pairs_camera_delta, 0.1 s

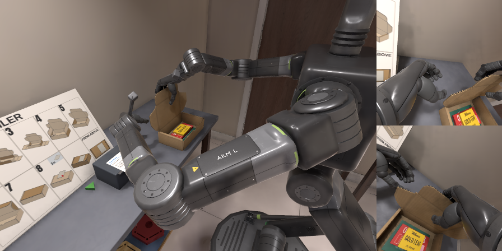R -99 -111 889, -11 81 58, -89 -33 30, 36, tips 15 21 124, 21 72 125, 4 72 125, -13 73 122, -27 75 109. L -194 -26 834, 44 1 90, 88 23 -43, 36, tips 15 -21 124, 21 -72 126, 4 -72 125, -12 -73 122, -28 -75 110. Base. Camera 1364, 1 -84 -55

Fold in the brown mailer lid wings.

R: position x=+0 y=+0 z=+0 grip=-2 thumb thumb_x=+0 thumb_y=+2 thumb_z=+0 index index_x=+0 index_y=-2 index_z=+0 middle middle_x=+0 middle_y=-2 middle_z=+0 ring ring_x=+0 ring_y=-2 ring_z=+0 little little_x=+0 little_y=-3 little_z=+0 | L: position x=+0 y=+0 z=+0 grip=+1 thumb thumb_x=+0 thumb_y=+0 thumb_z=+0 index index_x=+0 index_y=+0 index_z=+0 middle middle_x=+0 middle_y=-1 middle_z=+0 ring ring_x=+0 ring_y=-1 ring_z=+0 little little_x=+0 little_y=+0 little_z=+0 | base forward=+0 left=+0 turn_left=+0.0
